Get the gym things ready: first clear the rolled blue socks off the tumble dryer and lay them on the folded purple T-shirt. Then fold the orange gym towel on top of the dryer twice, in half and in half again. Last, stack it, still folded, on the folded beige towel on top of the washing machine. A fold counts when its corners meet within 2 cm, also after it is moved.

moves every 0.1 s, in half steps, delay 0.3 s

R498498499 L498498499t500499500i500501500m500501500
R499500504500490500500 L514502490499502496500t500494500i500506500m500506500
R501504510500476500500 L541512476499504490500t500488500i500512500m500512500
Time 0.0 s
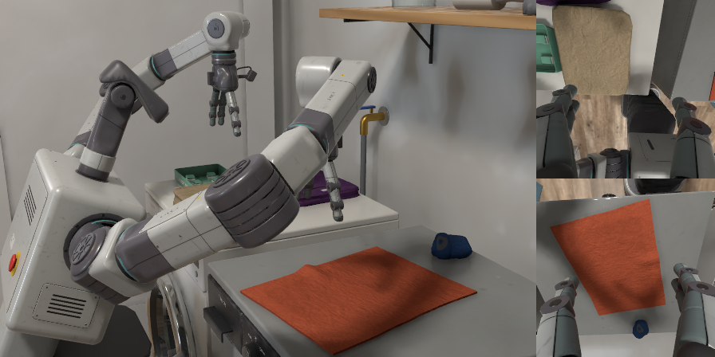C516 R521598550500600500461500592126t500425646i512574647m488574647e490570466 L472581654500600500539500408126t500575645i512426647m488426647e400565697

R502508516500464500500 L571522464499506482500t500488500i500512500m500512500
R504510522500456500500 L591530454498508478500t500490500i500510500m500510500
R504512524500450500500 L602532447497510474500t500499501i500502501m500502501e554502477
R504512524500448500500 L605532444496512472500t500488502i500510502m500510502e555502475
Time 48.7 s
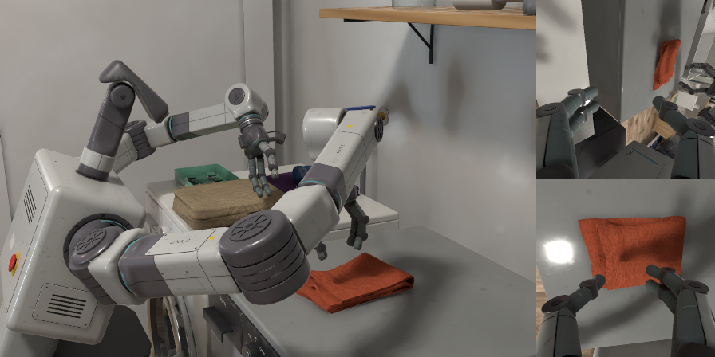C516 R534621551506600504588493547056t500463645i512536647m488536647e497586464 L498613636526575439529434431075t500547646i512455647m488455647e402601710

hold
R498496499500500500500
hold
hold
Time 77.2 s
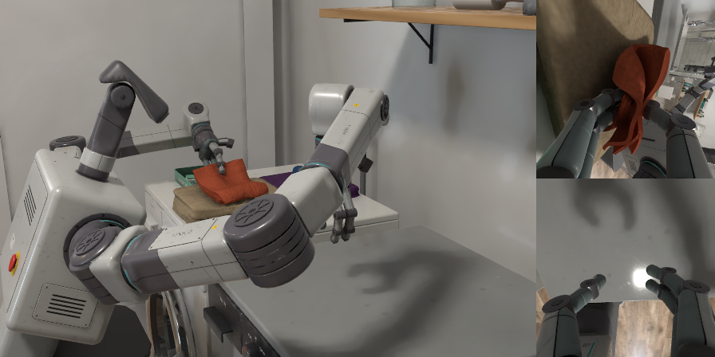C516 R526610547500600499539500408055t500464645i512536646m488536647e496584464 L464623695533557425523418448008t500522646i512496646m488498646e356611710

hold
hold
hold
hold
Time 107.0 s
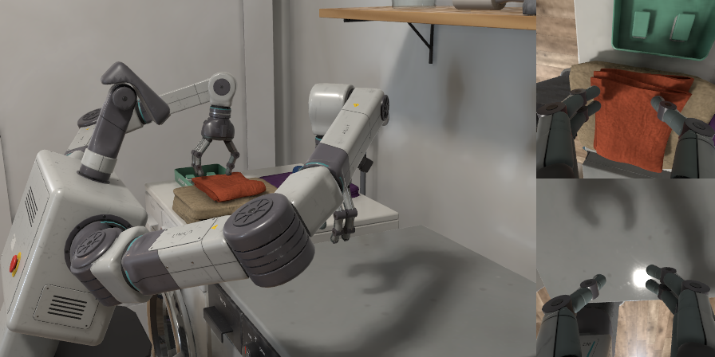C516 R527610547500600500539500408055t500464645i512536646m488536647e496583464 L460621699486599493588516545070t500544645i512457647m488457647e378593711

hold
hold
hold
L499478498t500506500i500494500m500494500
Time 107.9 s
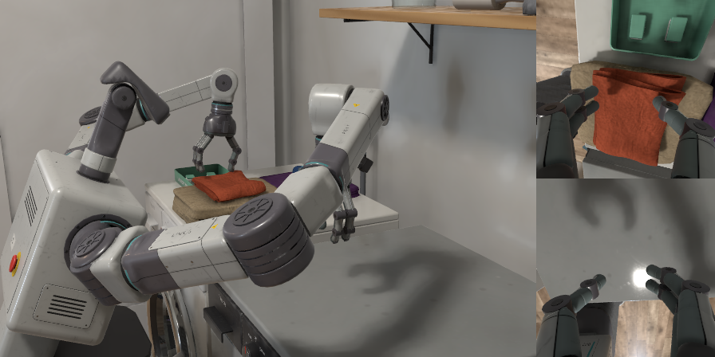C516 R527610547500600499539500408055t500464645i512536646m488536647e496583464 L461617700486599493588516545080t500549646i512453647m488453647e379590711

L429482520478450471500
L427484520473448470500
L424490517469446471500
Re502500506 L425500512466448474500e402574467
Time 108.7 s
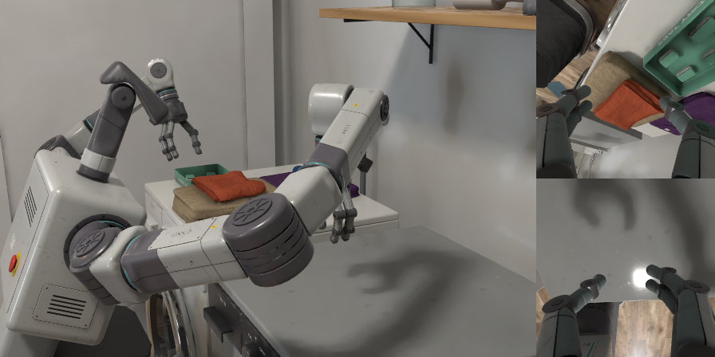C516 R526610547500600499539500408055t500464645i512536646m488536647e496583464 L438609706532590470550511586095t500556646i512445647m488445647e345613706

L445524496461470486500e446554438
L460518497470480490500e466544453
L481508497484490494500
L493500498
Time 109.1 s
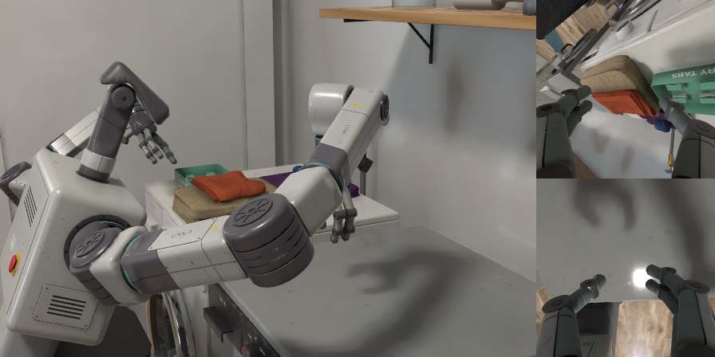C516 R526610547500600500539500408055t500464645i512536646m488536647e496584464 L421615706559569458521537590095t500556646i512445647m488445647e321632687

L499498498
hold
hold
hold
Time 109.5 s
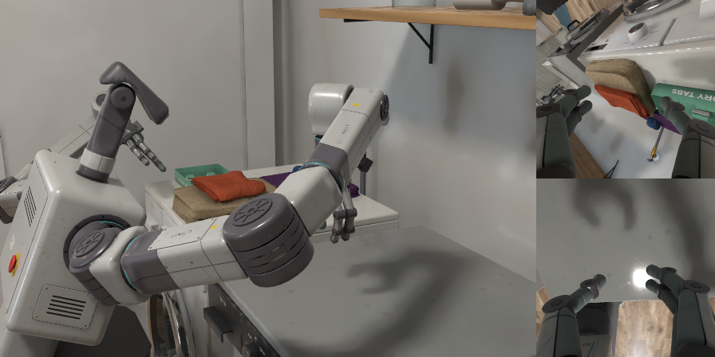C516 R527610547500600499539500408055t500464645i512536646m488536647e496584464 L418617706565562455516546587095t500556646i512445647m488445647e319635684

hold
hold
hold
hold
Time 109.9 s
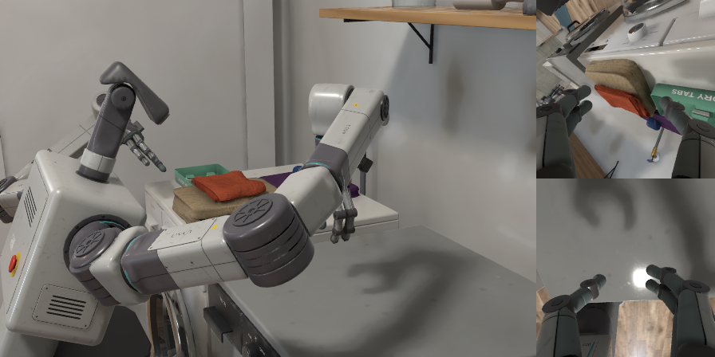C516 R526610547500600499539500408055t500464645i512536646m488536647e496584464 L418617706565562455517546587095t500556646i512445647m488445647e319635684

hold
hold
hold
hold
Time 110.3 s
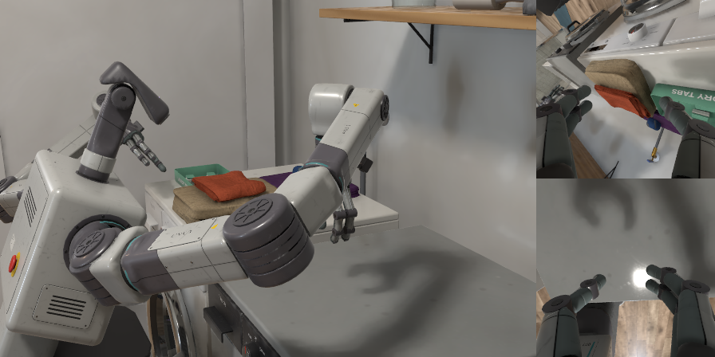C516 R526610547500600499539500408055t500464645i512536646m488536647e496584464 L418617706565562455517546587095t500556646i512445647m488445647e319635684

done
